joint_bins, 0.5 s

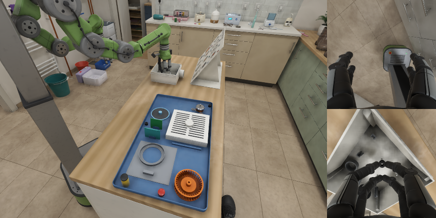R joints -5 22 31 51 134 127 61, 612 -155 48, 4 0 -100, 20 98 0, 10, tips 18 -11 147, 18 15 147, -18 8 146, -18 -4 146. L joints 14 -38 65 86 59 -147 136, 373 268 56, 0 0 -100, 0 -100 0, 126, tips 18 74 147, 18 -74 147, -18 -74 147, -18 74 147. Torso joints 786. Base. Camera -90 -942 581, 51 58 -64, 76 -65 1

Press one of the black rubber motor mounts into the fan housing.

128 131 115 127 139 110 139 0 128 128 128 128 128 128 128 128 128 128 128 128 128 128 128 128 128 128 128 255 128 128 128 128 128 128 128 128 128 128 128 128 128 128 128 128
